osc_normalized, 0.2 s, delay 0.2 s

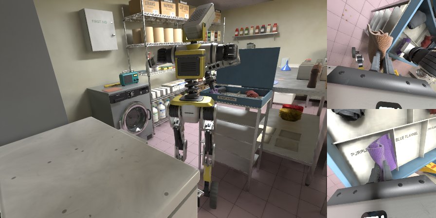R 439 -106 877, -16 -40 -90, -34 -84 43, 10. L 466 117 1002, -2 -42 -91, -3 -91 42, 11. Base. Camera -1105 -228 1266, 87 36 -34, 36 -93 -6

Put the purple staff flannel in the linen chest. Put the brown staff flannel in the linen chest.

[0.018, 0.048, -0.063, 0.042, -0.026, 0.002, 0.86, 0.000, 0.000, 0.000, 0.000, 0.000, 0.000, 0.86, 0.000, 0.000, 0.000]
